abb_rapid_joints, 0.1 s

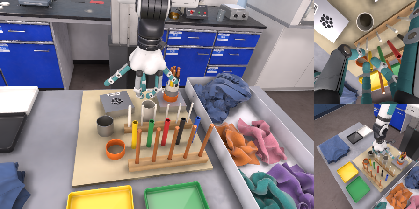R joints 6 37 119 -1 24 -6, 501 -50 181, -1 -1 -100, 100 2 -1, 19, tips 0 -18 146, 110 -36 132, 10 14 146, -10 14 146, -110 -36 132. Torso joints 884. Camera 995 -156 548, -74 23 -63, 21 97 11
MoveAbsJ [6.4,37.4,118.9,-1.0,24.0,-6.4], vmax, fine, tool0;
g_MoveTo 19.1;
Set_thumb [0.0,-18.4,146.0];
Set_index [110.3,-35.8,131.6];
Set_middle [10.2,13.8,145.8];
Set_ring [-10.2,13.7,145.8];
Set_little [-110.3,-35.8,131.7];
Set_torso [883.6];

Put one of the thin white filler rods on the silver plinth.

MoveAbsJ [6.2,39.7,118.0,0.1,22.4,-6.4], vmax, fine, tool0;
g_MoveTo 21.7;
Set_thumb [0.0,-18.1,146.1];
Set_index [114.0,-36.9,127.9];
Set_middle [11.1,15.6,146.8];
Set_ring [-11.1,15.5,146.8];
Set_little [-113.9,-36.9,128.0];
